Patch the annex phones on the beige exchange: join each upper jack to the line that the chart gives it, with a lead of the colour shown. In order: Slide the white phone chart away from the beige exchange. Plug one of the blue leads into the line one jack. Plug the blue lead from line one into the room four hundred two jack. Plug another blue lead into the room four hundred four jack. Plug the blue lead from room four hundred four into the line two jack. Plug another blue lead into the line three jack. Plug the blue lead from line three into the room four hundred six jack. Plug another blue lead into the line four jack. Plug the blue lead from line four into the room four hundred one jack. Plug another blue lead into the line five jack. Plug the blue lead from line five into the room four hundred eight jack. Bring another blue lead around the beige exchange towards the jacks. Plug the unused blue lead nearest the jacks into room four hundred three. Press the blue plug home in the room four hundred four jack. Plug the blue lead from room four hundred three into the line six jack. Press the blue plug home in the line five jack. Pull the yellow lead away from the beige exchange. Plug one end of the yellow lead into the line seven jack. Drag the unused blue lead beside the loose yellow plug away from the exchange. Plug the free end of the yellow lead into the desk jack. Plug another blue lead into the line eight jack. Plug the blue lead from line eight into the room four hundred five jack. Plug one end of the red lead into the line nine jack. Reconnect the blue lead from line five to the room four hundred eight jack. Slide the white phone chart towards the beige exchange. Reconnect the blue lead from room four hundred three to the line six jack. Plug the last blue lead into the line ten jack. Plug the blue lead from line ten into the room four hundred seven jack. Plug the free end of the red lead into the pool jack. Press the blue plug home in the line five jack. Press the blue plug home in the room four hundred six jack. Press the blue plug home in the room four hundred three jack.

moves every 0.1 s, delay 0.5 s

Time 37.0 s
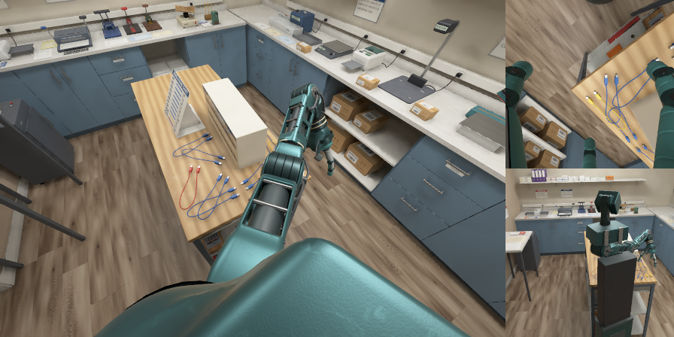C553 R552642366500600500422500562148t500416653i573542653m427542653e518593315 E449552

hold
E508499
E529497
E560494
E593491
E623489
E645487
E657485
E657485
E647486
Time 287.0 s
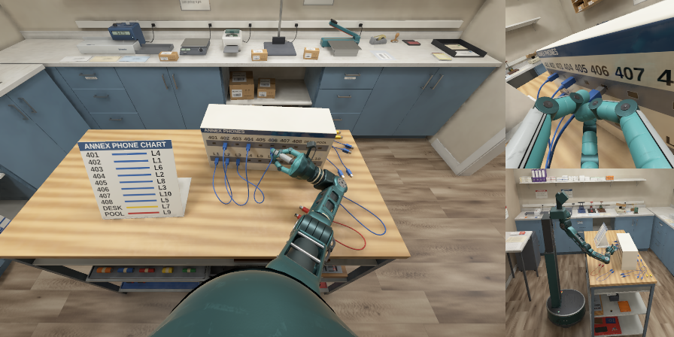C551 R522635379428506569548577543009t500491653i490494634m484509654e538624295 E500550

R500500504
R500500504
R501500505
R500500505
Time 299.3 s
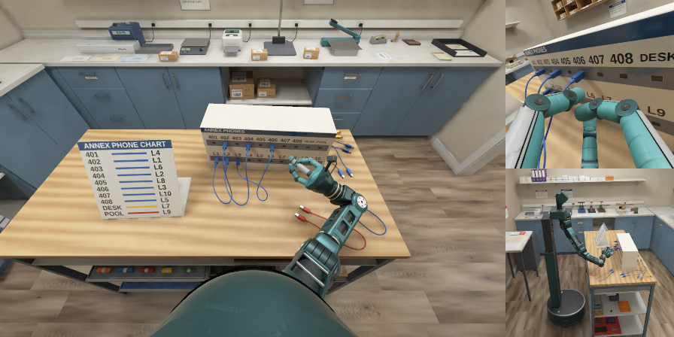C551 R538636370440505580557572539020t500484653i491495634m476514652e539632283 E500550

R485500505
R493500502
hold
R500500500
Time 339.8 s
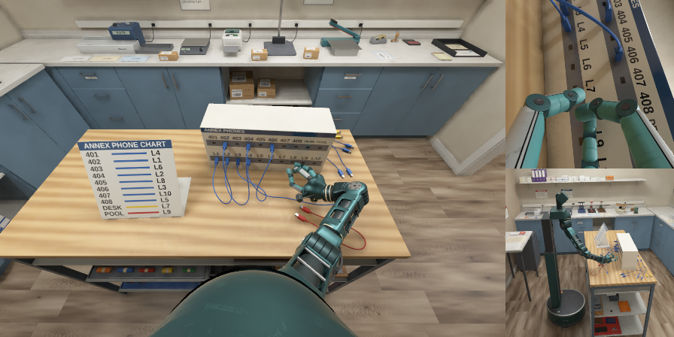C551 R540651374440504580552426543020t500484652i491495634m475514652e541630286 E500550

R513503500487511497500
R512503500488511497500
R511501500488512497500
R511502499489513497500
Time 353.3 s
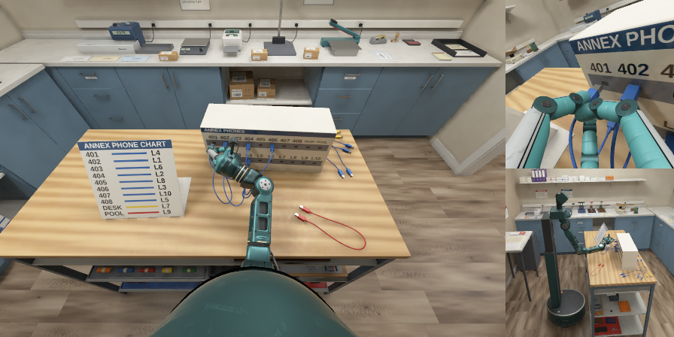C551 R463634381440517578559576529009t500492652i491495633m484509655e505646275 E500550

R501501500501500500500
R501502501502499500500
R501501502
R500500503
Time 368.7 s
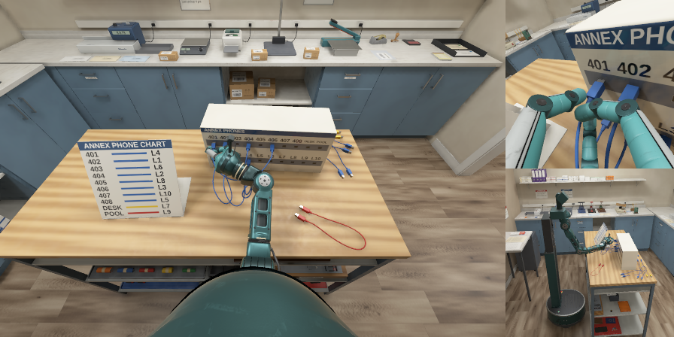C551 R463636382441524577565570528017t500486653i491495633m478513652e505645277 E500550

Rt500506497m515491491
Rt500506496
Rt500507496
Rt500508496
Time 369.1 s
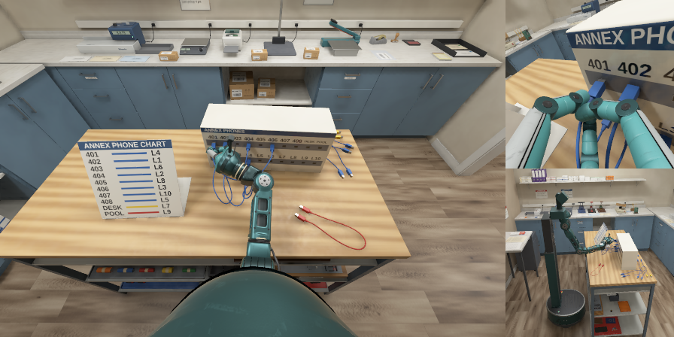C551 R463636382441524577565570528005t500491653i491495634m489506652e505645277 E500550

hold
hold
R501500503
R501500506
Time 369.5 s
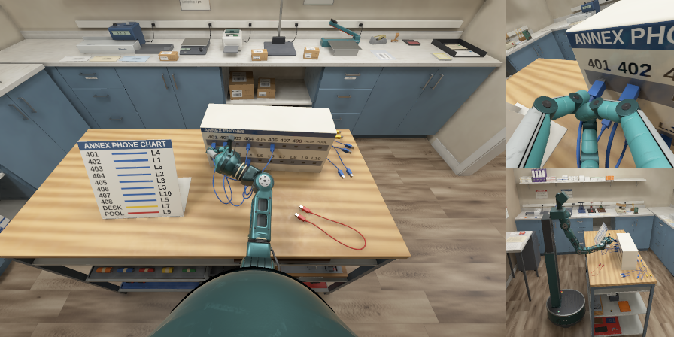C551 R463636382441524577565570528003t500491652i491495634m491505651e505645277 E500550

R501500508
R500500509t500501500
R501501511
R502502512t500502500
R503502512t500504499
R503501511t500505498
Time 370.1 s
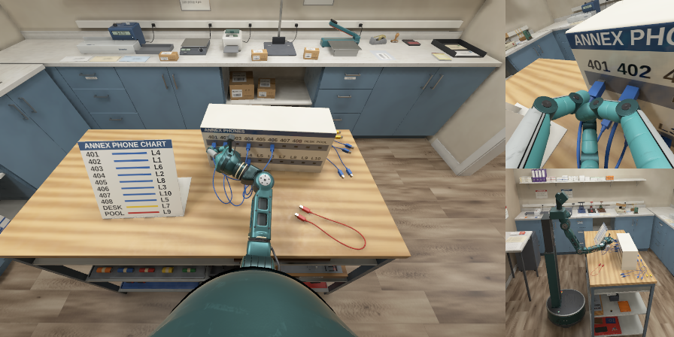C551 R463636383441524577565570529003t500491652i491495634m491505651e505645279 E500550

Rt500507497
R502501509
hold
hold
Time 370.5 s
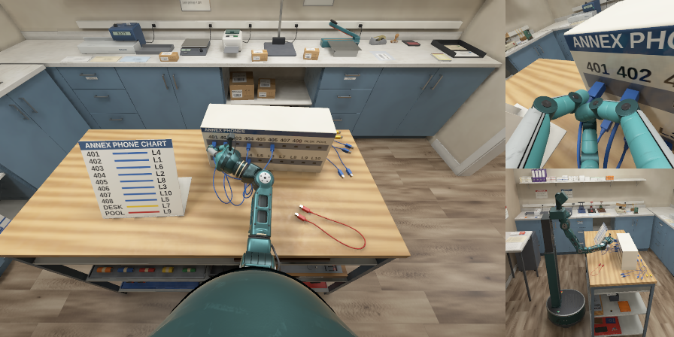C551 R463636385440524577565570529004t500490653i491495633m491505651e505644281 E500550

R502501509
hold
R501501509
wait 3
R502501506
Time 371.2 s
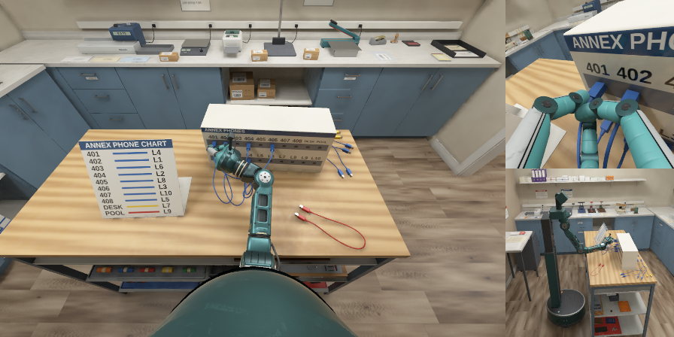C551 R463636385440524576565570529004t500491653i491495633m491505651e505643282 E500550

R502500503
R502500500
R502500498
R501500498t500502499
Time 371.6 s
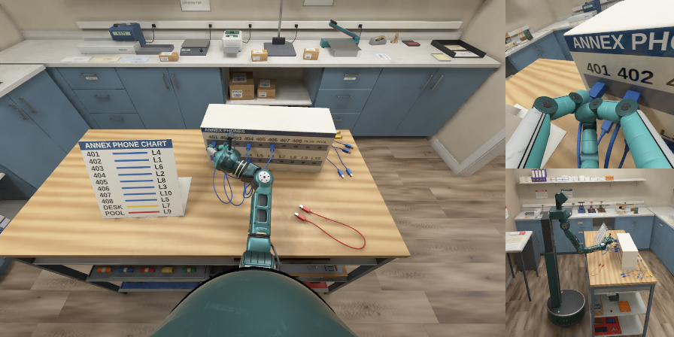C551 R463636385440524576565570529004t500491653i491495633m491505651e505643282 E500550

R501500498t500503498
Rt500504497
Rt500506497
Rt500495498m496502499
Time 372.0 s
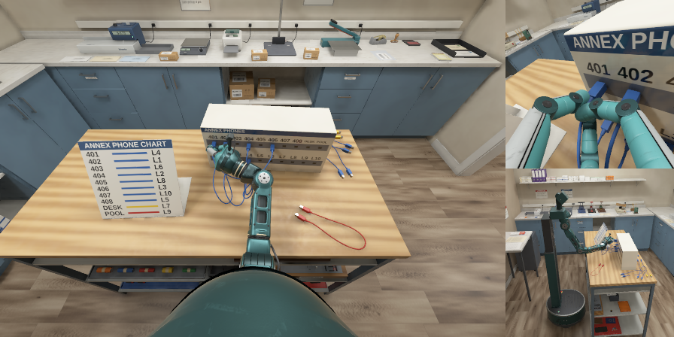C551 R463636384441524577565570529004t500491653i491495633m491505651e505644279 E500550

Rt500489498m491505499
Rt500489497
Rt500493500m491505498
Rt500501502m489506501
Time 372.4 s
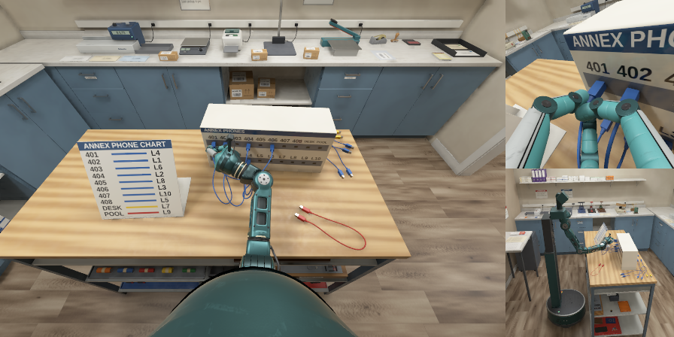C551 R463636383441524577565570528004t500490653i491495634m492505651e505644278 E500550

Rt500504502m493504502
Rt500505501m496502503
hold
hold
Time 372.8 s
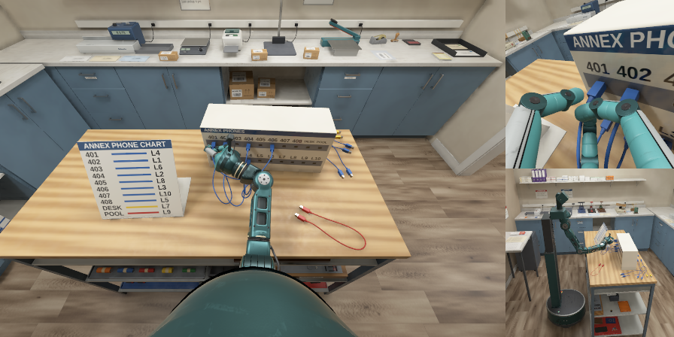C551 R463636383441524577565570528015t500481651i491495634m485508650e505644278 E500550

hold
R503499499
R507499497
R509498494
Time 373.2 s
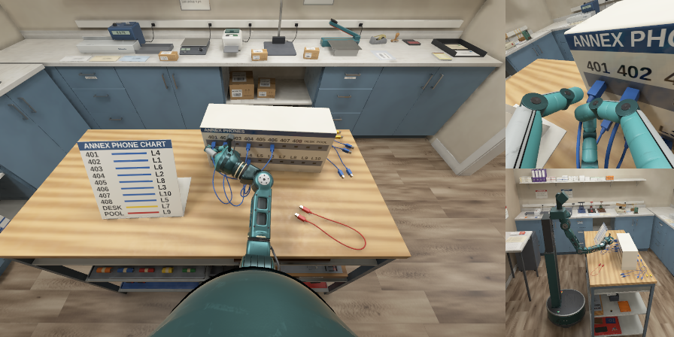C551 R463636383441524577565570528020t500483652i491495634m476514651e505644278 E500550

R509497491
R509491487
R509486484
R508478481
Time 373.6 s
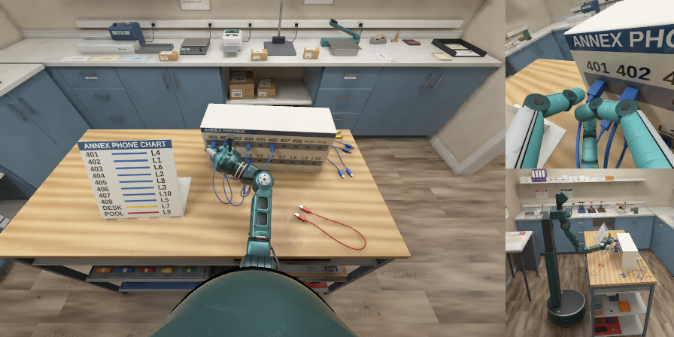C551 R464635383441524577565570528020t500484652i491495634m476514652e505644278 E500550

R505473480
R503481487
hold
R500500500
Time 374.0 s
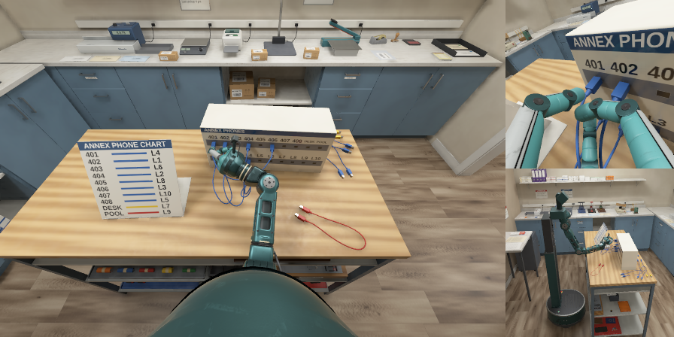C551 R468633378441524577565570528020t500484652i491495633m476514652e506646275 E500550

hold
hold
R500496500e500496500
R500490500e500490500
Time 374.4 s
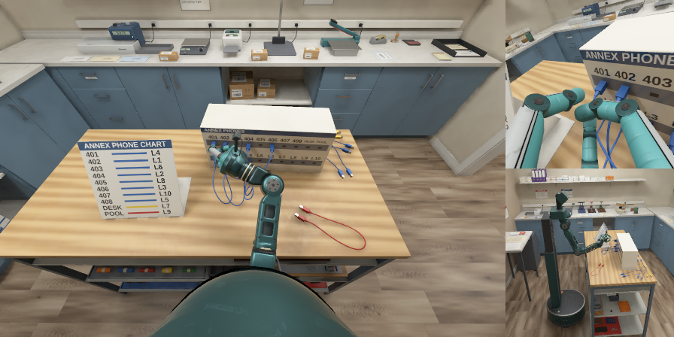C551 R470625372441524577566570528020t500484652i491495633m476514652e507647272 E500550

R500483500e500483500
R500477500e500479501
R500472500e500477502
R500474500e500477501
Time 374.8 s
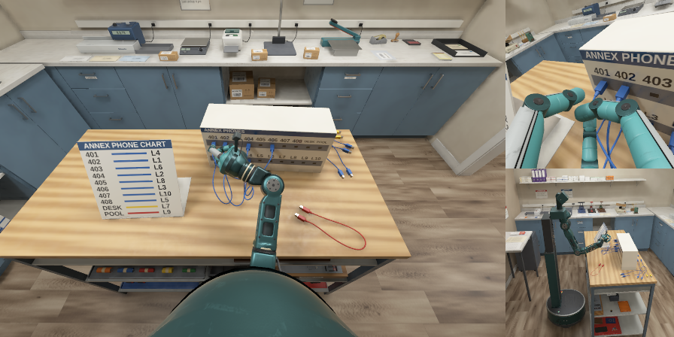C551 R470625372441524577565570528020t500484652i491495633m476514652e507647271 E500550

R500476500e500477500
R500478500e500478500
R500478500e500479500
R500479500e500479500
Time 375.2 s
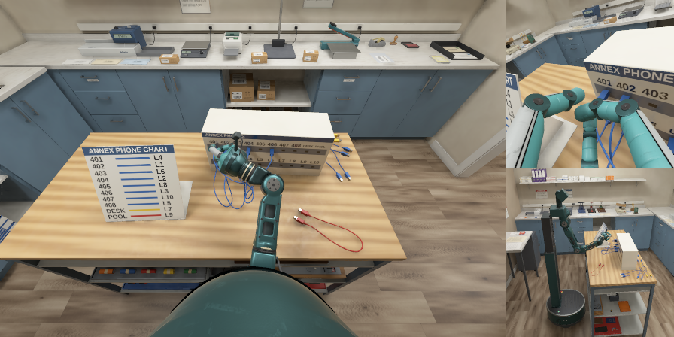C551 R470624372441524577565570528020t500484652i491495633m476514652e507648272 E500550

R500478500e500478500
R500478500e500478500
R500479500e500479500
R500480500e500479500
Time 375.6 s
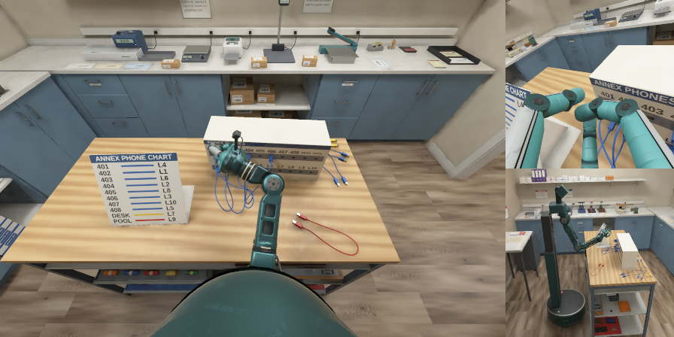C551 R470623372441524577565570528020t500484652i491495633m476514652e507648272 E500550

R500482500e500479499
R500486500e499481497
hold
hold
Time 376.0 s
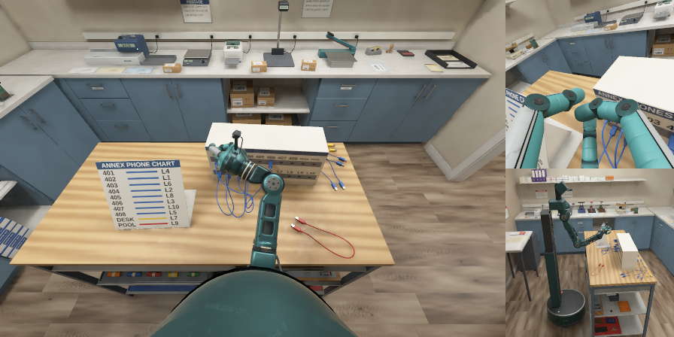C551 R470623372441524577565570528020t500484652i491495633m476514652e507648272 E500550

hold
R500499500
hold
hold
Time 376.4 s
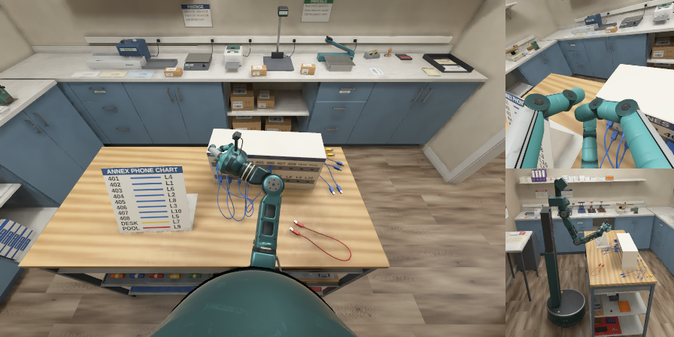C551 R470625372441524577565570528020t500484652i491495633m476514652e507648272 E500550

R502499502502501498500
R505498504505502495500
R508497506510504491500
R509495506513505489500
R509495506514505487500
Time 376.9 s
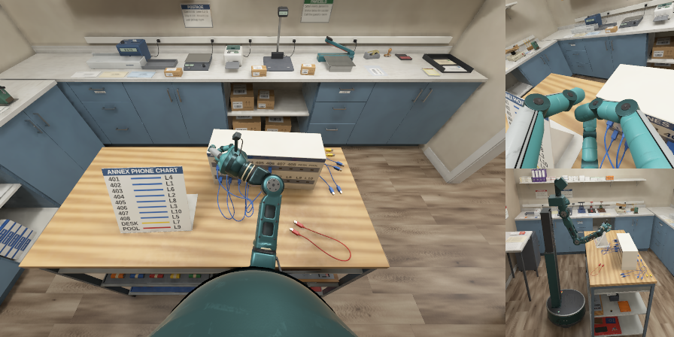C551 R470625372441524577565570528020t500484652i491495633m476514652e507647271 E500550

R510494506515505487500
R510494506515505487500
R509494505514504486500
R509494504514504486500
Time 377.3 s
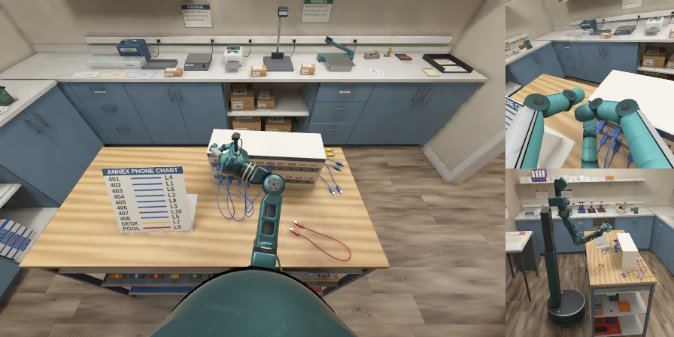C551 R472624374446521582572561532020t500484652i491495633m476514652e507647272 E500550

R509494504514504486500
R508494503514503487500
R506493502515503486500
R505493501514503486500
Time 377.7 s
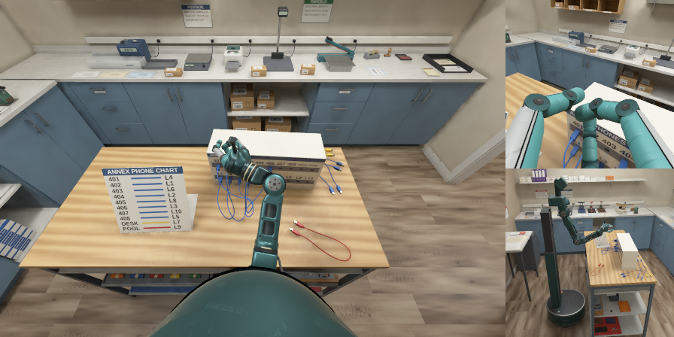C551 R476621377455512589584539537020t500484652i491495633m476514652e507647272 E500550

R504493501514503486500
R504493501514502486500
R504493500514502486500
R503493499514502486500
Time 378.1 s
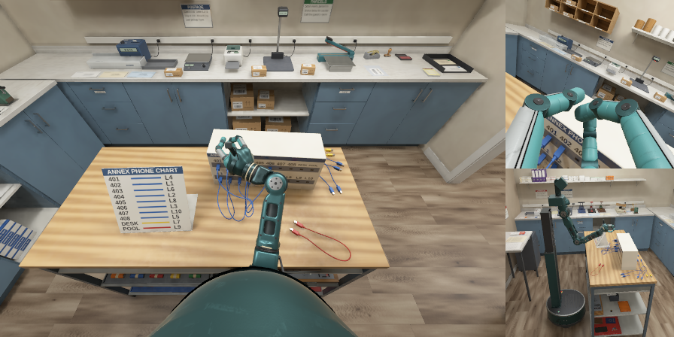C551 R480618378461501592591514539020t500484652i491495633m476514652e508647272 E500550

R502493498514502485500
R502493498514501485500
R502494498513501485500
R501495498513501486500
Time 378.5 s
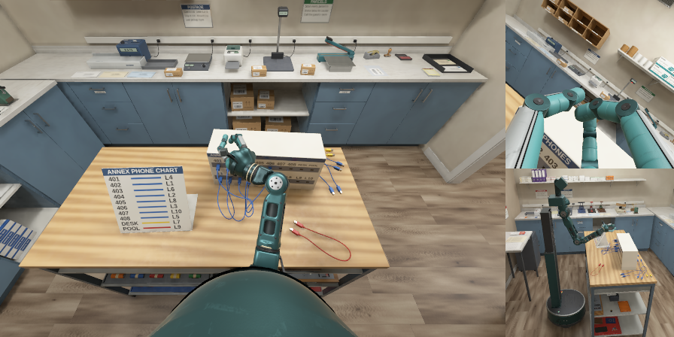C551 R482615379463489592593487535020t500484652i491495633m476514652e508647273 E500550

R500495497513500485500
R499496496513500485500
R499496495513500485500
R498498495513499485500
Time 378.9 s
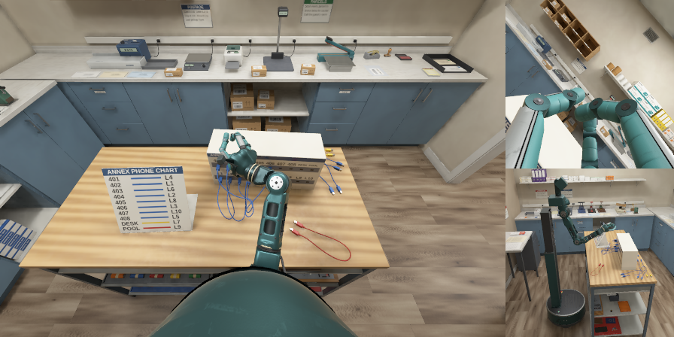C551 R483612378462478590588462528020t500484652i491495633m476514652e509647273 E500550

R498498495513499484500
R498499495513499484500
R498499494512498484500
R498501494512498484500
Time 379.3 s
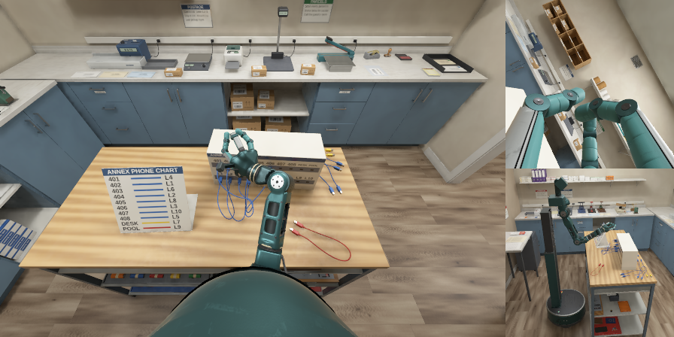C551 R482610376457469585578440518020t500484652i491495633m476514652e509646273 E500550

R497502494512498484500
R497504494512498485500
R497504494511497484500
R497506493511497484500
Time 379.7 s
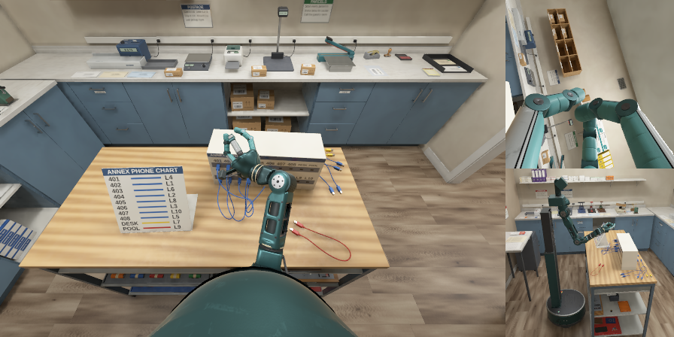C551 R481609374448464577562422506020t500484652i491495633m476514652e509646273 E500550

R497506493511497484500
R497507492511497483500
R498507492511496483500
R498508492510495483500
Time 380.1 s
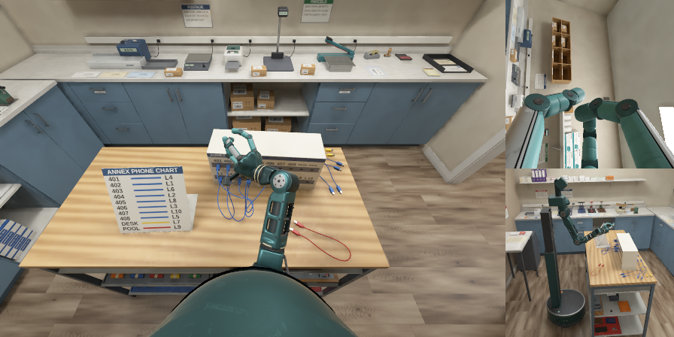C551 R480610371437464569543410492020t500484652i491495633m476514652e510646273 E500550

R498510493510495483500
R499511493510496483500
R500512493509496483500
R500513492509495483500
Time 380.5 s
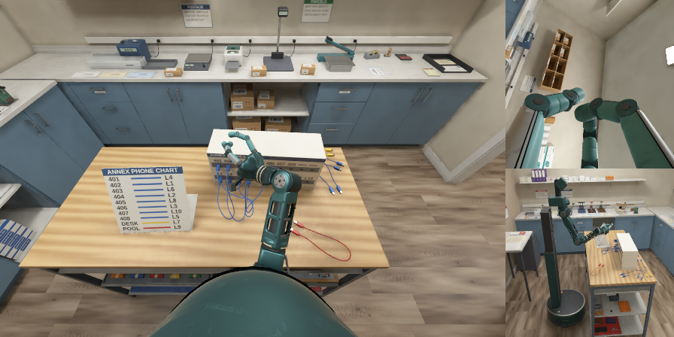C551 R479613368426470561521405478020t500484652i491495633m476514652e510646273 E500550

R500513493508494484500
R501509495505496489500
hold
R500501500501500499500
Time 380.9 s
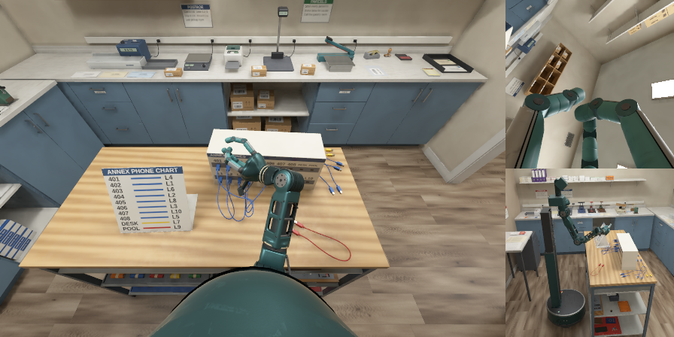C551 R478618364417481552500406465020t500484652i491495633m476514652e511646274 E500550

hold
hold
R501505497503498493500
R503512494506495486500
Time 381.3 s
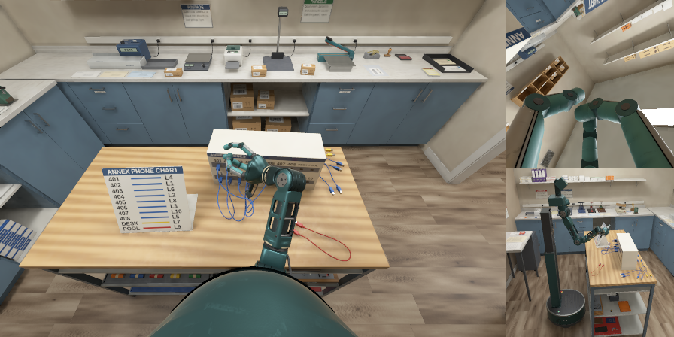C551 R478622362411493545485412456020t500484652i491495633m476514652e511646274 E500550

R505515492508493483500
R507516492507493483500
R508517492507493482500
R508518492507493482500
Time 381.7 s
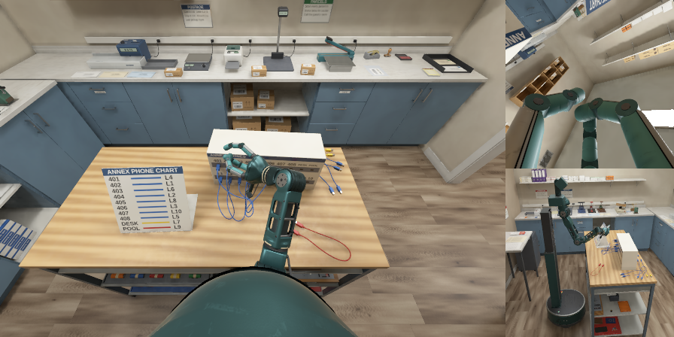C551 R478623362411493545484412455020t500484652i491495633m476514652e511646274 E500550

R509518492506493482500
R510518492506492482500
R511517492505492482500
R512517491505492482500
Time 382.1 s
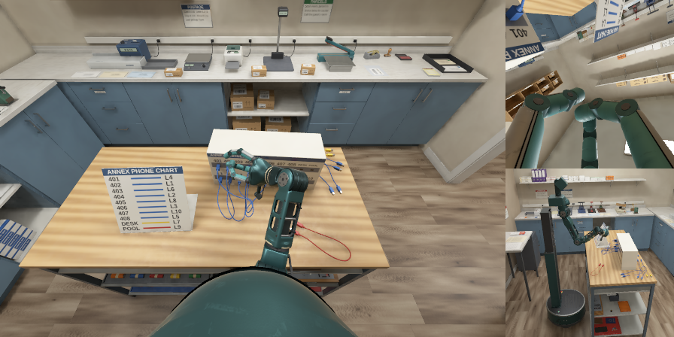C551 R480630358407511536469423444020t500484652i491495633m476514652e512646274 E500550

R514517491504492482500
R515517491504491483500
R517517491504491483500
R519517490503491482500
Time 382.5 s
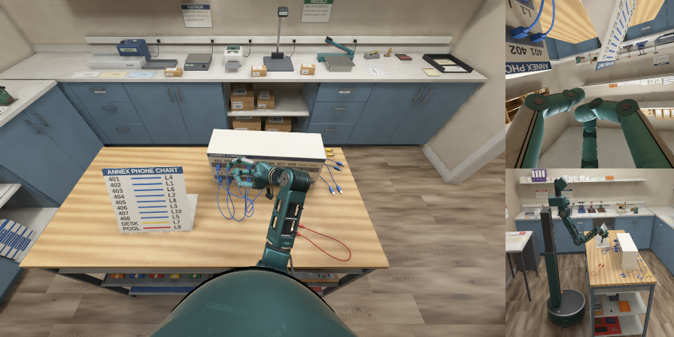C551 R484638355409531528458439433020t500484652i491495633m476514652e513646274 E500550

R520516490502491482500
R519514491502491483500
R515511493502493487500
R510506496501495491500
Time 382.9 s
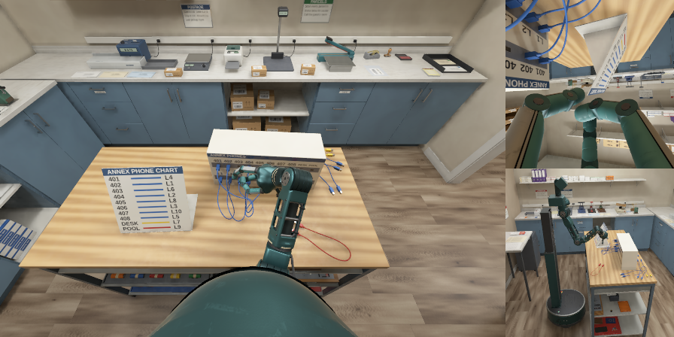C551 R490645351417552520454455424020t500484652i491495633m476514652e513645275 E500550

R505503498
hold
R500500500
hold
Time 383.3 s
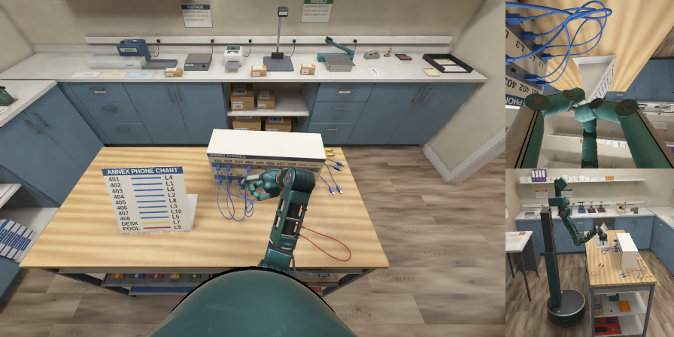C551 R499652347430570513454469416020t500484652i491495633m476514652e514645274 E500550

hold
hold
B496500500
B485500500
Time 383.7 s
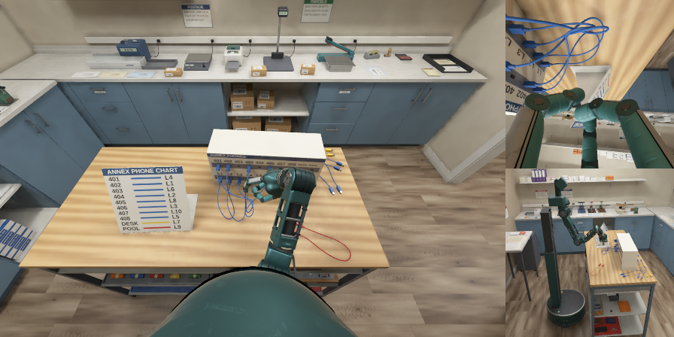C551 R501654346433574511455472415020t500484652i491495633m476514652e514645274 E500550

B469500500
B454500499
B445500499
B442500499
B446500500
B455500500
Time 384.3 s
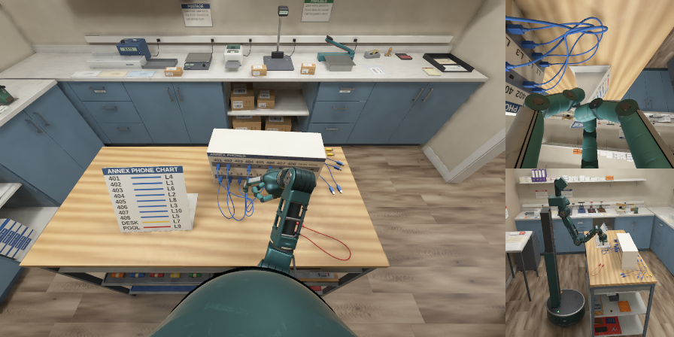C551 R501654346433574511455472415020t500484652i491495633m476514652e514645273 E500550

B469500500
B485500499
B497500497
B501500492
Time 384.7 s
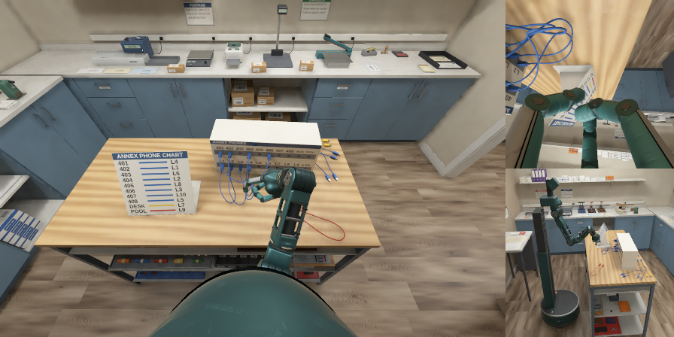C551 R501653347433573511455472415020t500484652i491495633m476514652e514645276 E500550

B501500485
B500500477
B500500470
R501499498 B500500463
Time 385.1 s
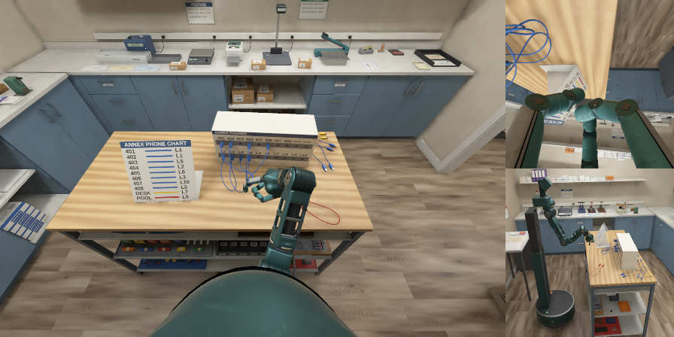C551 R501653347433573511455472415020t500484652i491495633m476514652e514645276 E500550

B500500457
B500500450
B500500444
R501500500 B500500439
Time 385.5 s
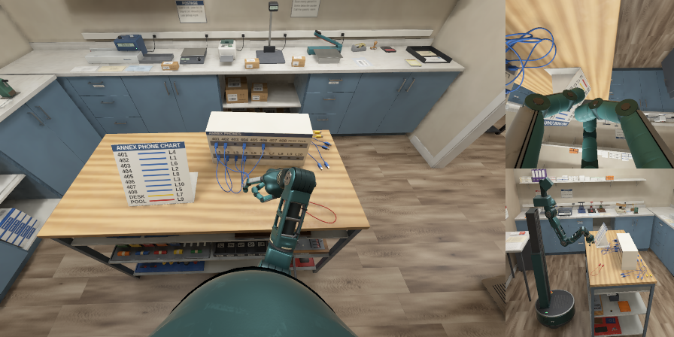C551 R501654346433574511455472415020t500484652i491495633m476514652e514645274 E500550

B500500435
B500500429
B500500425
R500500500 B499500422
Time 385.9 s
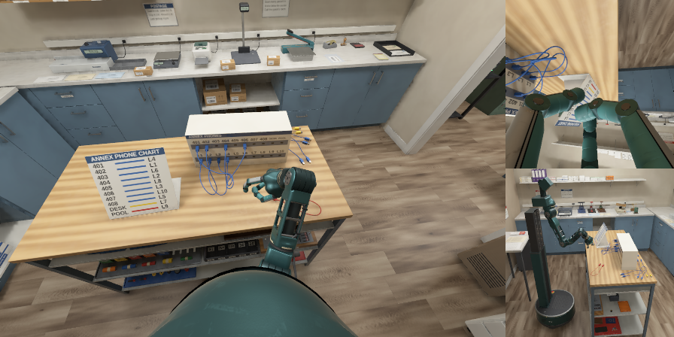C551 R501654346433573511455472415020t500484652i491495633m476514652e514645275 E500550

B500500419
B500500416
B500500413
B500500412
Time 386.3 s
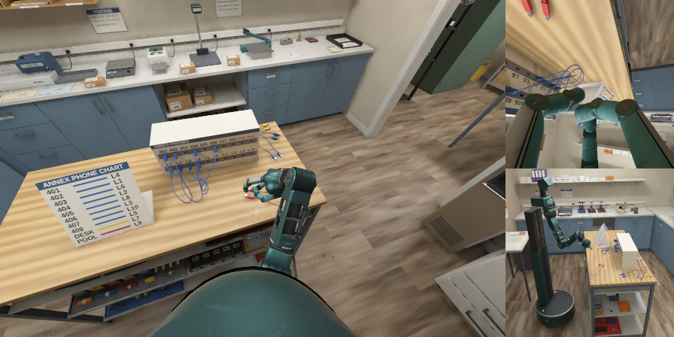C551 R501654346433573511455472415020t500484652i491495633m476514652e514645275 E500550

B500500411
B500500410
R500500500 B500500410
B500500411
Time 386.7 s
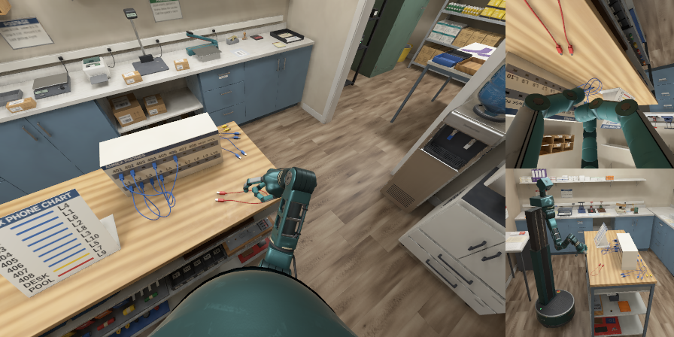C551 R501654346433573511455472415020t500484652i491495633m476514652e514645275 E500550

B500500413
B500500415
B500500418
B500500421
